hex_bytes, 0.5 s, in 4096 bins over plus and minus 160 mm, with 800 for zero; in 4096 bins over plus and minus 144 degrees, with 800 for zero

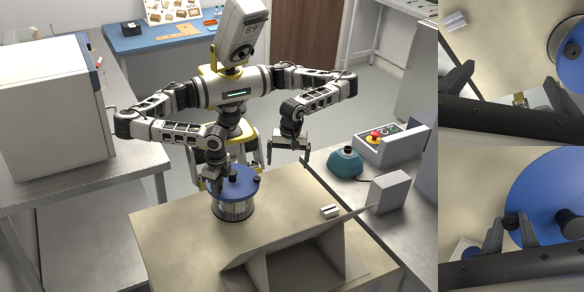R -32 913 995, 0 100 0, 45 0 89, 25. L 207 873 1079, 0 100 0, -98 0 18, 110. Base. Camera 1061, -2 59 80, 100 3 0

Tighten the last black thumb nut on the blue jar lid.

8008008007FF8019F3D1B800800800800800800000800800800
